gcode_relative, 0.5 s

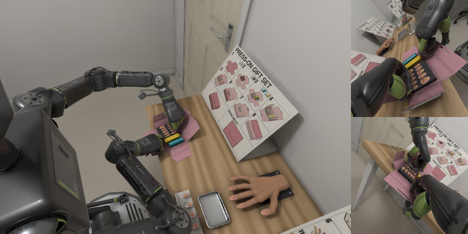R 371 98 793, 24 6 -97, 94 21 25, 14, tips 18 26 107, 18 66 106, 6 44 74, -10 40 66, -21 39 59. L 485 149 812, 1 -11 -99, -2 99 -11, 0, tips 17 -41 106, 19 -51 107, 7 -45 63, -10 -43 56, -22 -42 51. Base. Camera 265 -346 1548, 27 58 -77, 90 -44 -2

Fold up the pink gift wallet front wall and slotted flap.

T1 G91 G1 X-2.2 Y-1.1 Z5.6 A-4.2 B18.2 C-0.8 S12.5
T1 M100 (thumb) -0.9 0.8 -1.9
T1 M100 (index) 0.2 -0.6 1.2
